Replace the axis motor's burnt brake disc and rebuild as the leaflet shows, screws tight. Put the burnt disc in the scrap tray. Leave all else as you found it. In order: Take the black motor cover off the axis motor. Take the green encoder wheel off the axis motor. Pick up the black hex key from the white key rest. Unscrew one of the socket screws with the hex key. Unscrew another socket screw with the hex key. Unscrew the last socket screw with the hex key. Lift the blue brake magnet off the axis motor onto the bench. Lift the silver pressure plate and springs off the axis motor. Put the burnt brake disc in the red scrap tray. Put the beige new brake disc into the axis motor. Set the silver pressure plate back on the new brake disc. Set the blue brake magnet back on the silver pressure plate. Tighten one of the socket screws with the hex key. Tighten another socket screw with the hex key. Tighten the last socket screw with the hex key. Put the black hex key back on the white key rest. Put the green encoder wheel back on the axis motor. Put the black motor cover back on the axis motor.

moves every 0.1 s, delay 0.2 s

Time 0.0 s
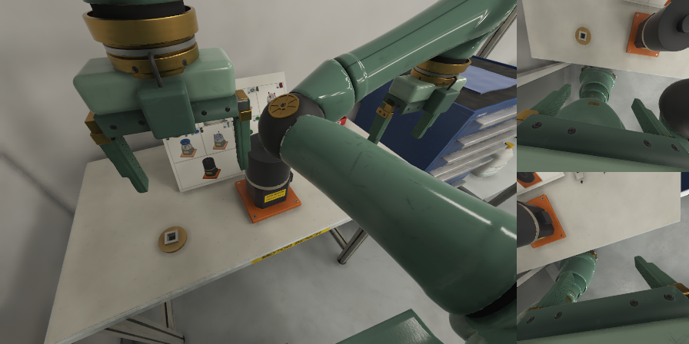C545 R572566336500600500595500531110e512539310 L480545293500600500595500533110e416487261

hold
R500497499 L500497499
R500491499e501492498 L500491498e502489495
R500483499e502484495 L501483498e504479492
R501476498501500500500e503477494 L501476498501500500500e505473491
R501472498e503474494 L501472498e505473491
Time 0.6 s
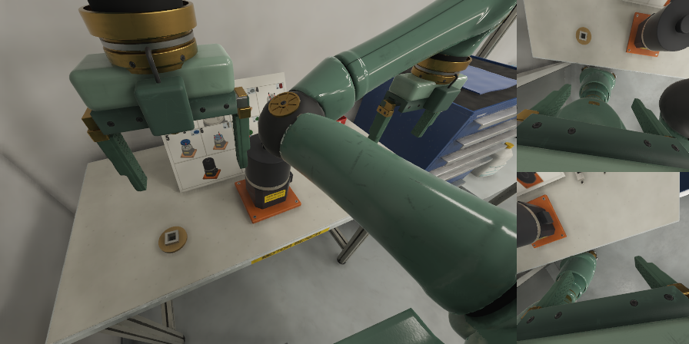C546 R572565336500600500595500531110e512540310 L480544293500600500595500533110e416487260

R500473499e503475495 L500473499e505474492
R499475500e503476495 L500475500e504476493
R500478500e503479495 L500478500e503478495
R500478499e503479495 L500478500e503478496
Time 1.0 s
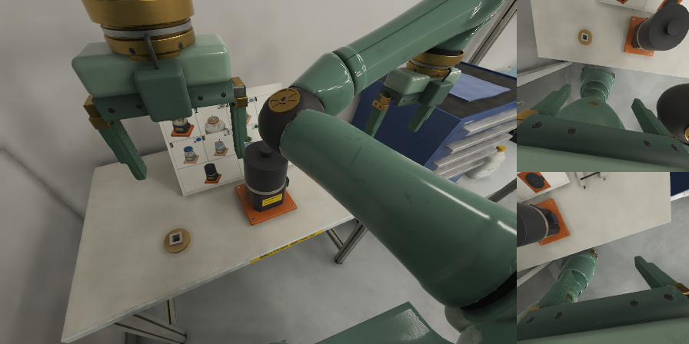C545 R571563340500600500595500531110e512538311 L479543297500600500595500532110e417484260

R500478499e503479495 L500478500e503478496
R500478500e503479496 L500478500e503478496
R500478500e503479496 L500479500e503479497
R500480500e503481496 L500481500e502480498
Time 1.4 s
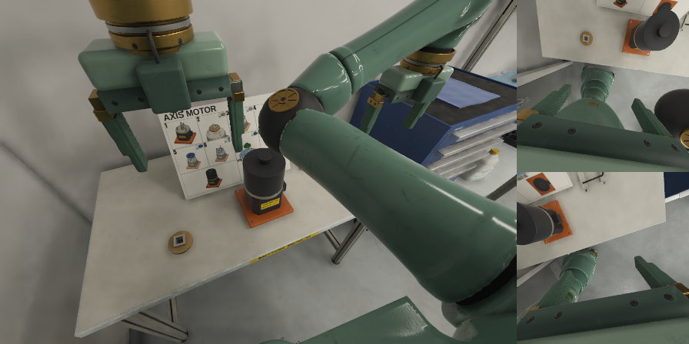C545 R570564343500600500595500531110e512538312 L478543301500600500595500533110e417485261

R500486500e503486496 L500486500e501483500
R500494500499500500500 Le501490501
R500499500 L499499500499500500500
hold
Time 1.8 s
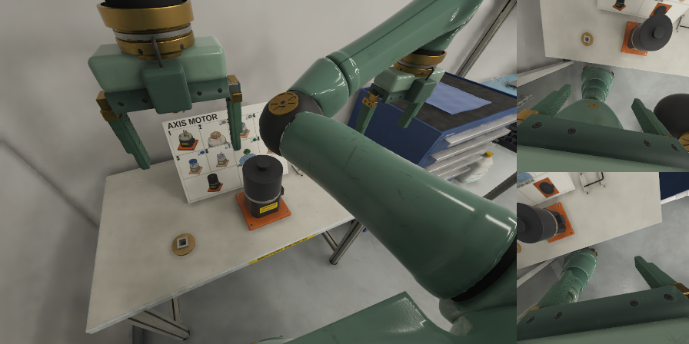C545 R569566346500600500595500531110e512541313 L477546303500600500595500533110e417486263

L500499501500500500500
hold
hold
B502495501
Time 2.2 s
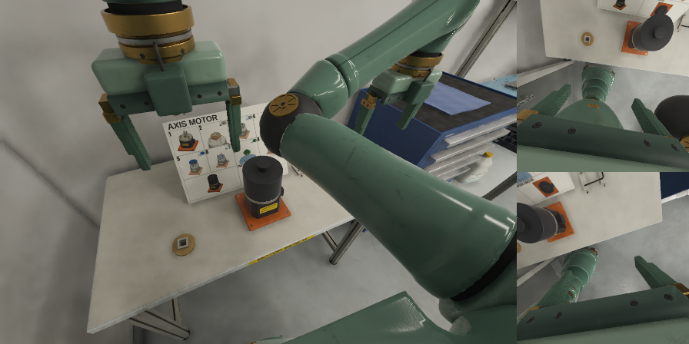C545 R569566346500600500595501531110e512541313 L477546303500600500595500532110e417486263

L500499499 B506485503
B510474505
B514464506
B518455508
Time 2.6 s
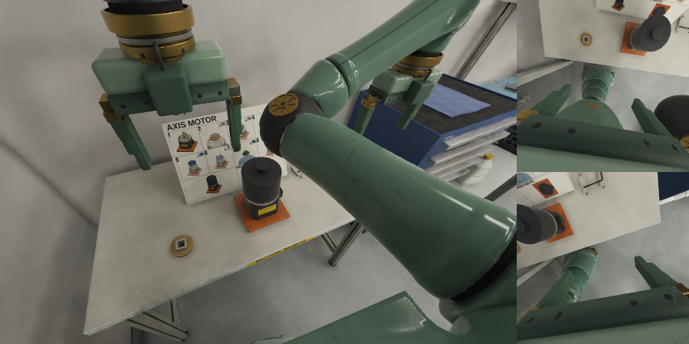C545 R569566346500600500595500531110e513541313 L477546303501600500595499532110e418486264

B521446510
B523441511
B525438511
B525436512
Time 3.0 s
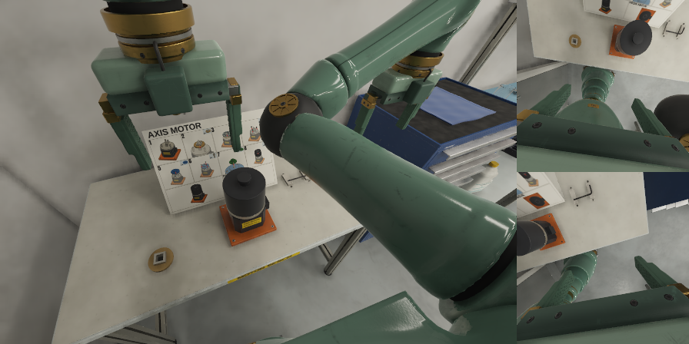C545 R569566346500600500595500531110e510541311 L477546303500600500595500532110e415486262

B524438512
B523441511
B521447509
B518455508
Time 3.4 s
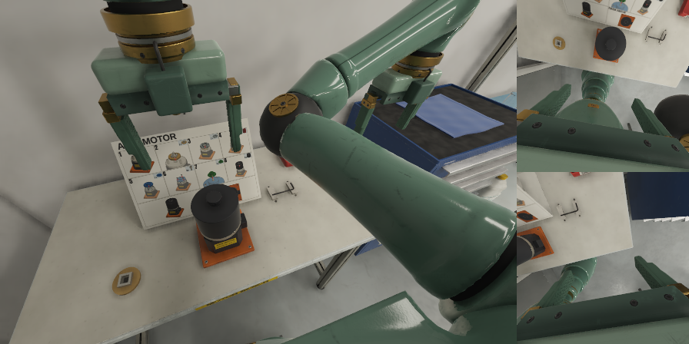C545 R569566346499600500595501531110e512540313 L477546303500600500595500533110e417486263

B514464506
B510474505
B505487503
hold
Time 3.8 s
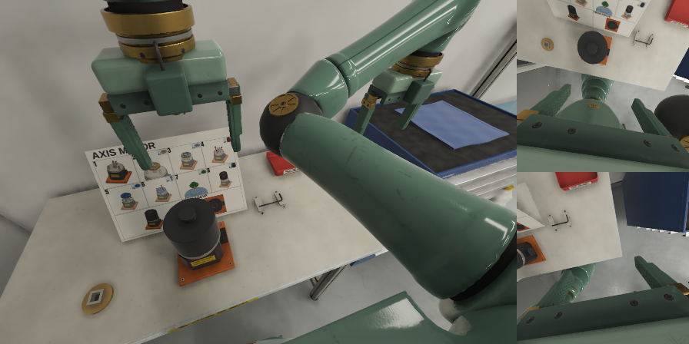C546 R569566346499600499595501531110e511540312 L477546303500600499595500533110e417486262

hold
hold
hold
L499500502500500500480
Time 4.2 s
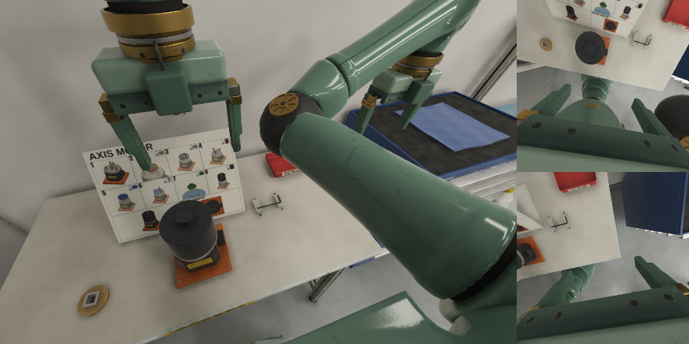C545 R569566346500600500595500531110e512540313 L477546303500600500595500533110e418486263

L485501508
L469504515500500500467
L461515520
L462527521
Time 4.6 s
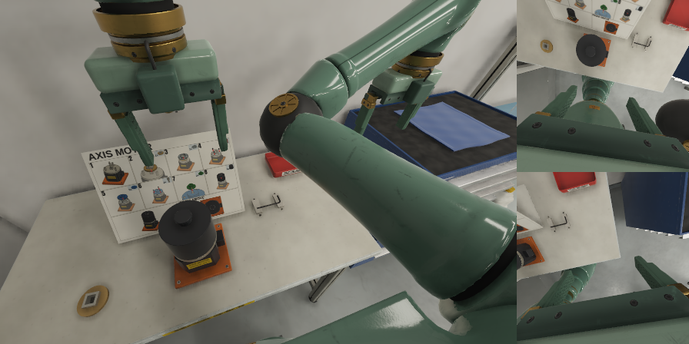C545 R569566346499600500595501531110e512540313 L473546305500600500595500533075e415487263

L470540517
L479548511
L488553506
L494555503501500500500
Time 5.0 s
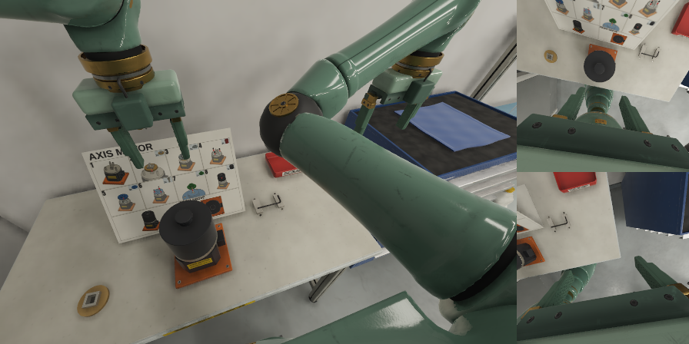C545 R569566346500600500595501531110e512540313 L458562313500600499595500532062e404499266

L498556501
L500555500
L500547499
L500536499
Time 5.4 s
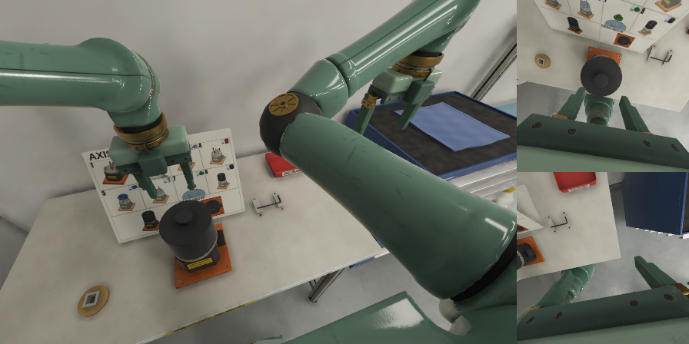C545 R569566346500600500595501531110e512540313 L456585314500600499595500532062e401511271

L501520499
hold
hold
hold
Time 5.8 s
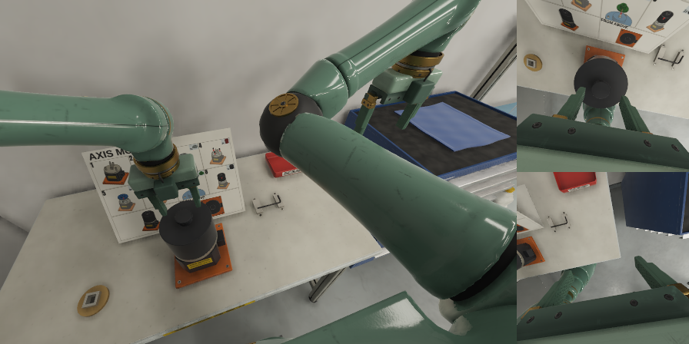C545 R569566346500600500595501531110e512540313 L456596314500600500595500532062e401517274

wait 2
R501499499
R505498499500498498500
R511496500500496494500
R519493500501493490500
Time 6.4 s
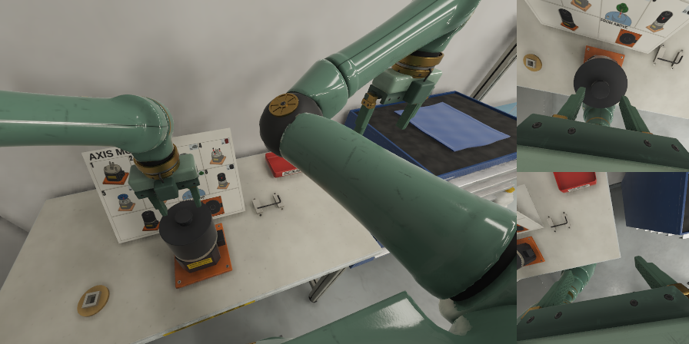C545 R569566346500600500595500531110e512540313 L456595314500600500595500532062e401517274

R527490500500489486500
R535486499499486482500e514519507
R541480499497483477500e518525508
R545474499494480472500e522530508
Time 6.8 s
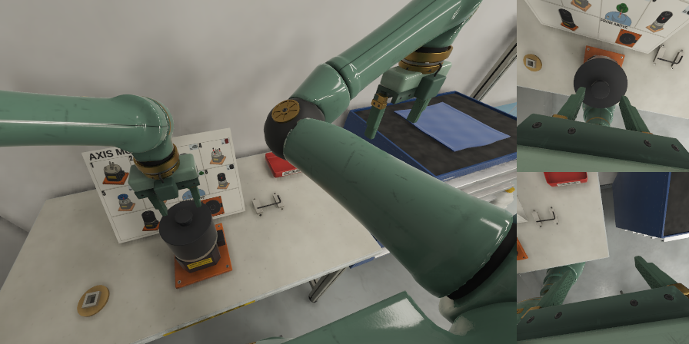C545 R578563346516599501589485543110e516546315 L456595314500600500595500532062e401517274

R547468499489478467500e524535506
R545462499484477462500e530540504
R540455502479476457500e536546501
R531448507473474453500e542550497
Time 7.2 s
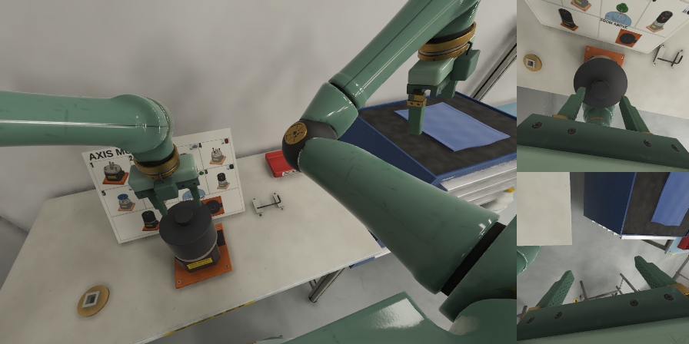C545 R595553346549587501566462565110e523555318 L456595314500600500595500532062e401517274

R515445515467475449500e546551491
R494447524461476446500e550551485
R471455534456477442500e554550478
R449471543453479440500e556546473
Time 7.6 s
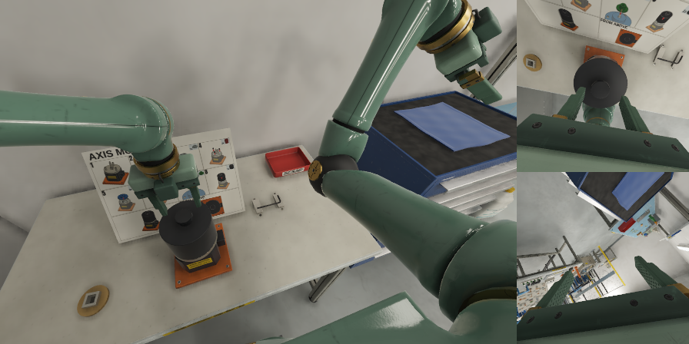C545 R607529350595531504505473596110e544578315 L456595314500600500595500532062e401517274

R429494549452480439500e557540468
R415522549452482439500e557533465
R407551544454482440500e556525463
R408578534456482441500e555518462
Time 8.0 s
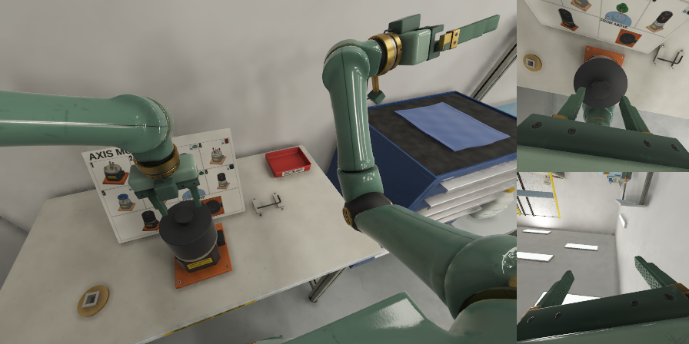C545 R583520368585462536484547587110e566595303 L456595314500600500595500532062e401517273

R416602520458482443500e554511462
R433620505461482447500e553503463
R457625492464483454500e552494467
R484613484470486464500e547488474
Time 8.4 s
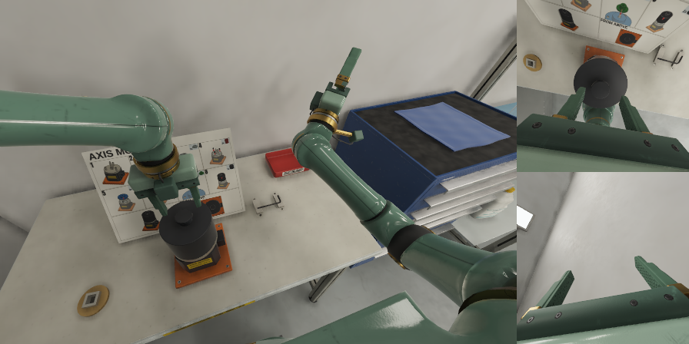C545 R550548379537447576521585549110e582600292 L456595314500600500595500532062e401517274

R504592483475491474500e539485481
R514570486481494482500e530485487
R516550489486496487500e522486491
R514533491490498492500e515490494
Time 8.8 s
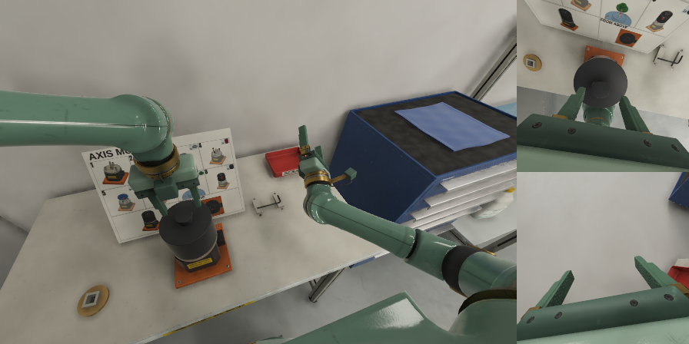C545 R540598374496480598563576519110e603595280 L456595314500600500595500532062e401517274

R509517495494500496500
hold
hold
hold
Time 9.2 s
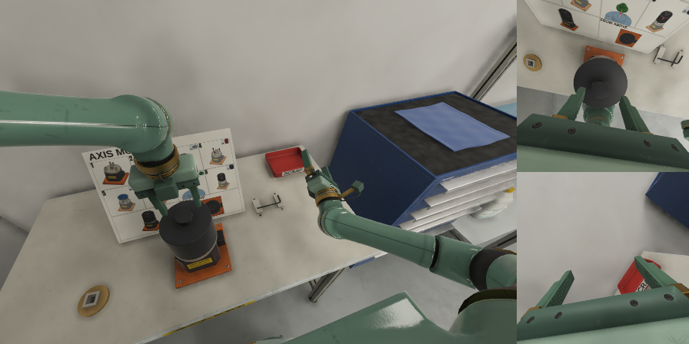C545 R545610371492492599570570512110e607593278 L456595314500600500595500532062e401517274

hold
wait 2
R499499500500499499500
R496498500500498499500
R491496502501496498500
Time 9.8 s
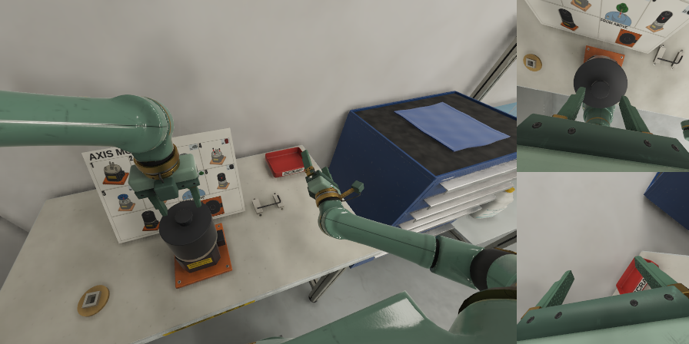C545 R545610371492492599570570511110e607593278 L456595314500600500595500532062e401517274

R485493503502493497500
R480491505502490496500
R475489505502487495500e500496508
R469488504502484494500e499496509
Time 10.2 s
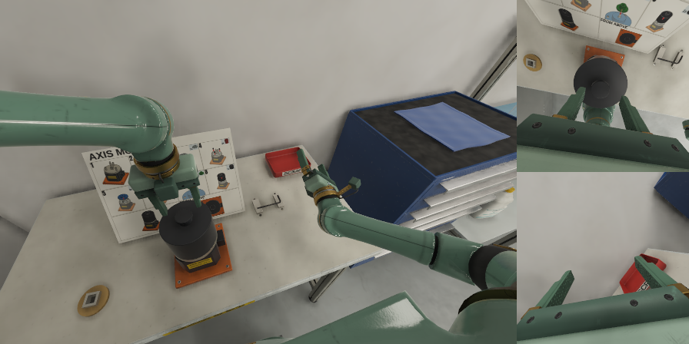C545 R539608373482491598572567520110e607592280 L456595314500600500595500532062e401517274

R464487502502482492500e499494511
R461486500502480491500e499492513
R459487497503478489500e499491514
R458488494503476488500e500489515
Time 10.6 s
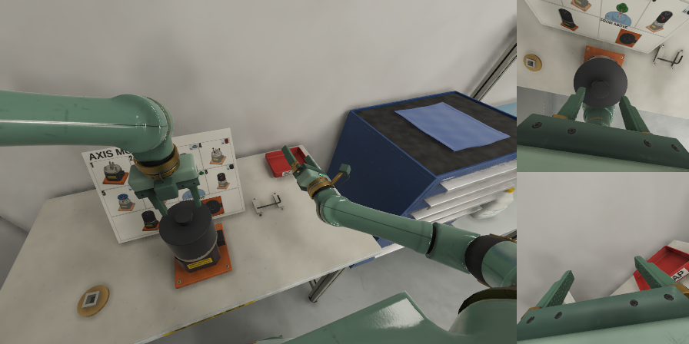C545 R525603374458491590571558539110e606589285 L456595314500600500595500532062e401517274

R458491490502475486500e500487516
R460493486502474484500e500486516
R463496482502472483500
R469499479501472481500
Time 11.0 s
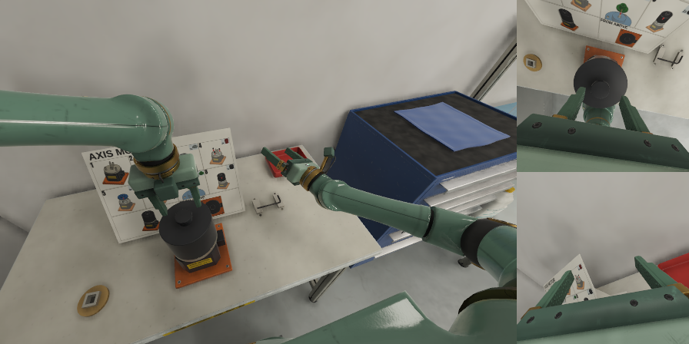C545 R508599370429498570563542565110e605585291 L456595314500600500595500532062e401517274

R476503477501473479500
R484505476502474478500
R492508475502474476500
R501510476501475475500
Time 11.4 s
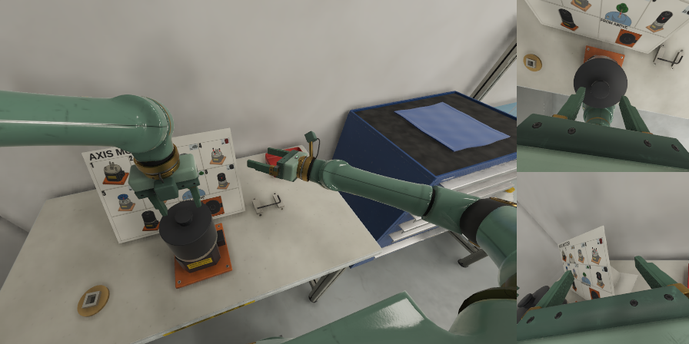C545 R498600362412517543547527584110e605580296 L456595314500600500595500532062e401517274

R510511478501476474500
R519512480501478473500e500482512
R527510484502479472500e501482510
R533508488502481472500e500482510
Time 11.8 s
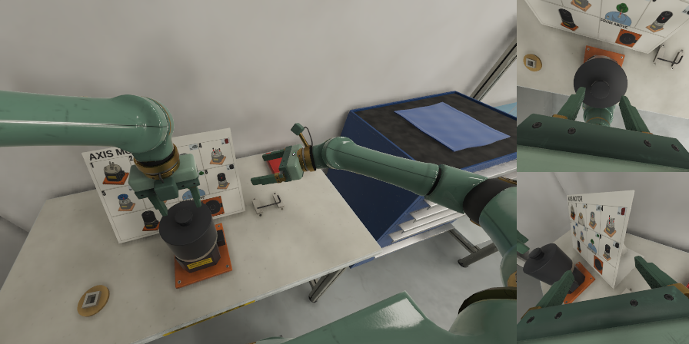C545 R501605352415552511519510598110e606570303 L456595314500600500595500532062e401517274

R538506492503483472500e500481509
R542503495503484473500e501483507
R545499499503486474500
R546496502503488475500
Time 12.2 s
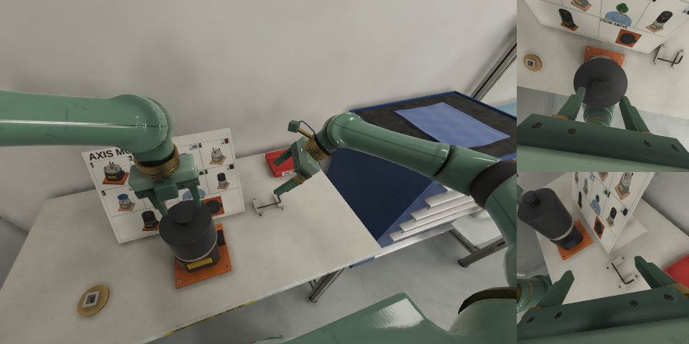C545 R516608349440580496496502600110e606563306 L456595314500600500595500532062e401517274

R545493504504489476500
R543491505504491478500
R540490506503492480500e500490503
R536488507503493482500e499492503
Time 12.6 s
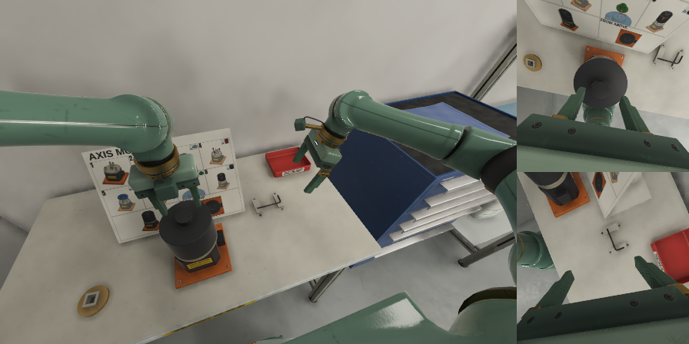C545 R535606350470595495481499598110e607556308 L456595314500600500595500532062e401517274

R531488507503494484500e499493503
R526489507503496487500
R521491505502497490500
R516493503502497492500
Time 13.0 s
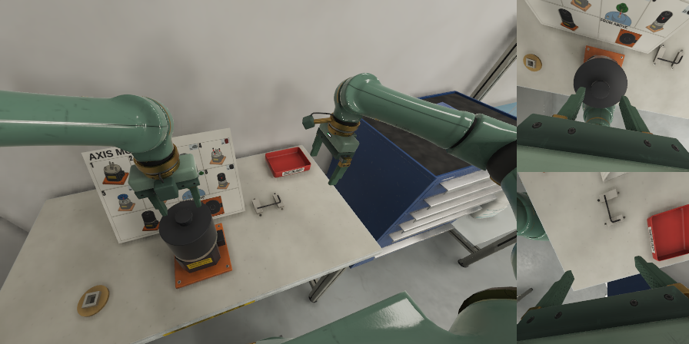C545 R548601354492600498473500596110e608553308 L456595314500600500595500532062e401517274

R510495502501498495500
hold
R501499500500500499500
hold
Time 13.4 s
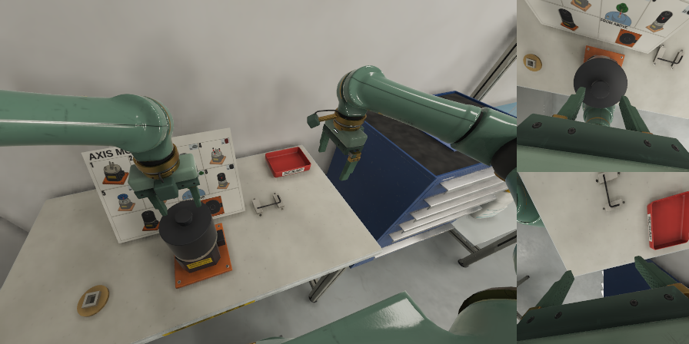C545 R553599355499600500470500595110e608551309 L456595314500600500595500532062e401517274

hold
R485499500500500500486
R469499500500500500468 L499500499
R456500501
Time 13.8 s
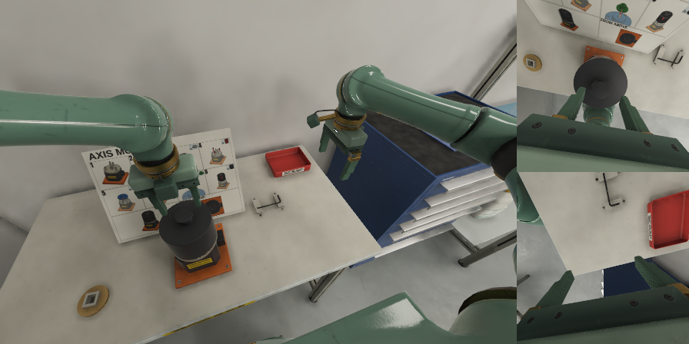C545 R551599355500600500470500596105e606551310 L456595314500600500595500532062e401517274

R451501501501500500478
R450503501
R451507500500500500475
R452515500500500500500
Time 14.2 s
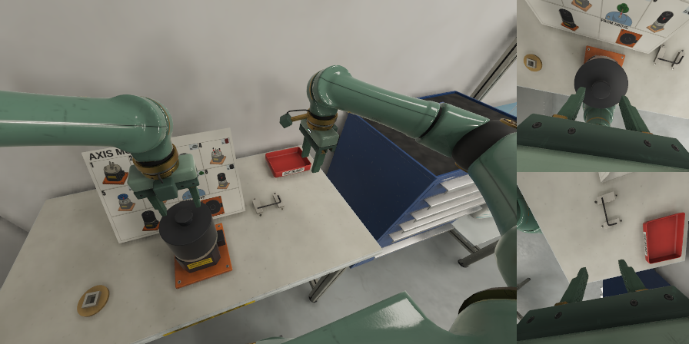C545 R532600355500600500470500596056e593553318 L456595314500600500595500532062e401517273

R456523501
R464533500
R472539500
R481546500
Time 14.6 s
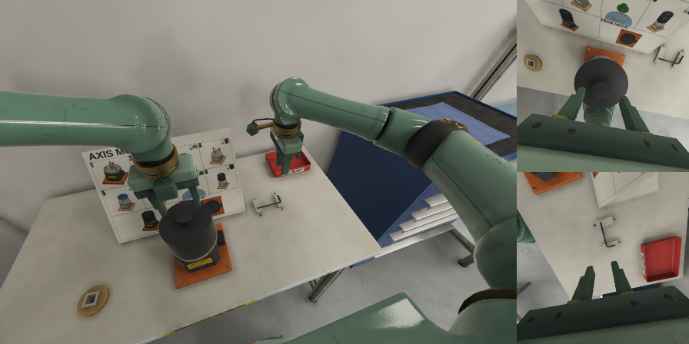C545 R514609355501600500470501596031e578558323 L456595314500600500595500532062e401517273

R488549500e484531492
R495551500501500500500
R499549499
R501542499
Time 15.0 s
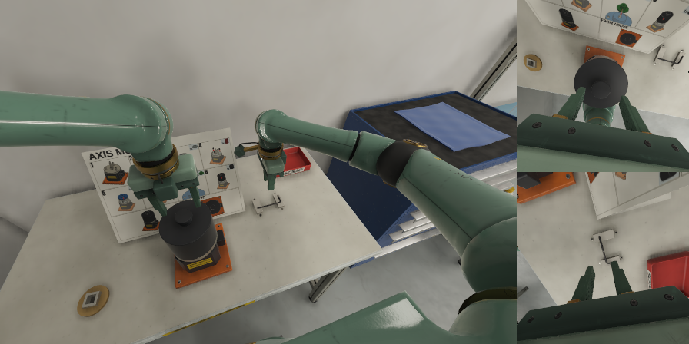C545 R507629356501600499471501596031e570570320 L456595314500600500595500532062e401517273

R502532500
R501518500
hold
hold
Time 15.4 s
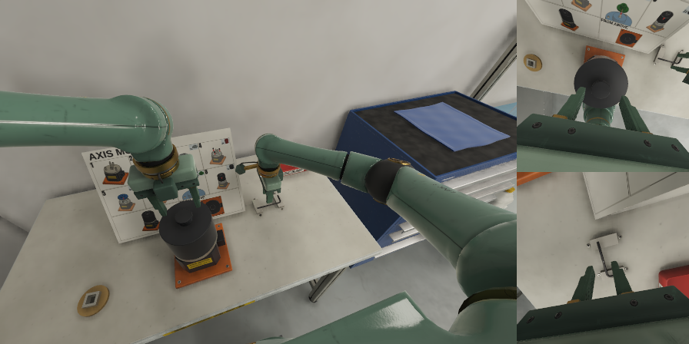C545 R507642356500600500471500596031e567577317 L456595314500600500595500532062e401517273

hold
hold
L499513498
L498525497
L498528497
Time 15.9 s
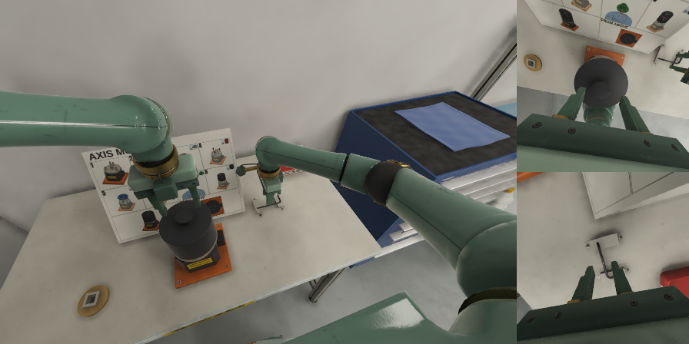C545 R507642356500600500471500596031e567577317 L456595314500600500595500532062e401517273

L500520499
L501511499
hold
hold
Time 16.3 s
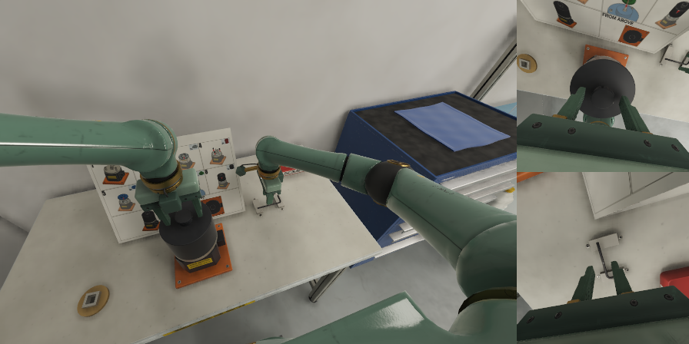C545 R507642356500600500471500596031e568577317 L455606313500600500595500532062e401524275

hold
L499499500500500500460
L500499500500500500460
L500499500500500500460
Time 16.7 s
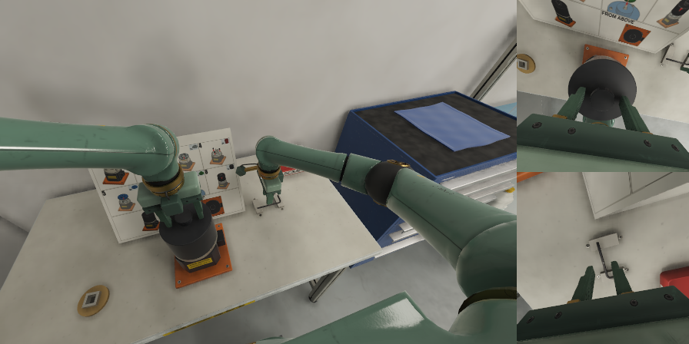C545 R507642356500600500471500596031e567577317 L455606313500600500595500532062e401524275

L501499500501500500490
L501497500501500500490
L501492500500500499490
L501484500
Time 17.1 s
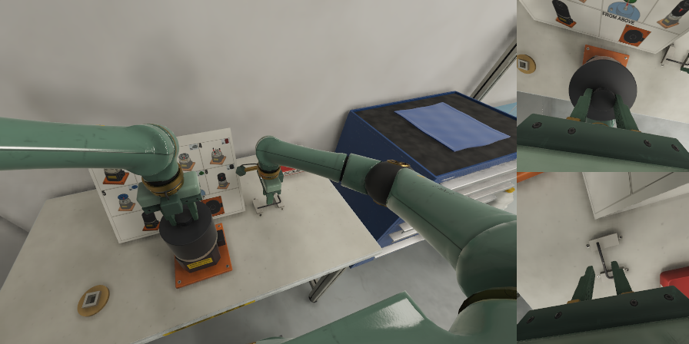C545 R507642356500600500471500596031e568577317 L455606313499600500595501532039e401524275

L500477499500500500500
L500473499
L500467500
L500465500
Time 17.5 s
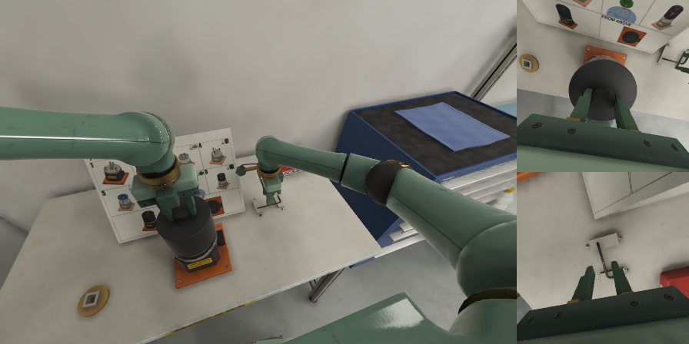C545 R507642356500600500471500596031e567577317 L455598313500600500595500532039e400519273

L500468499
L500477499
L500489500
hold
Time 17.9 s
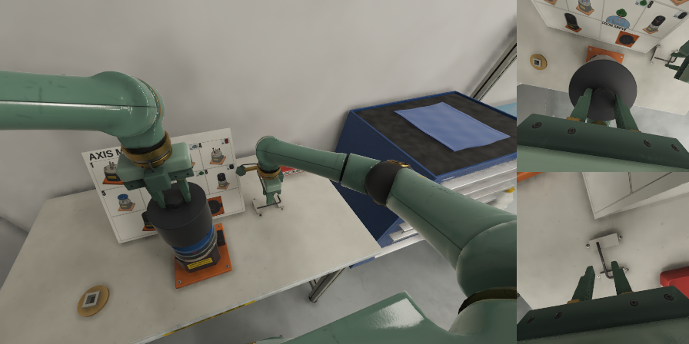C545 R507642356500600500471500596031e567577317 L455586313500600500595500532039e400511271

hold
hold
L487494498
L471490498
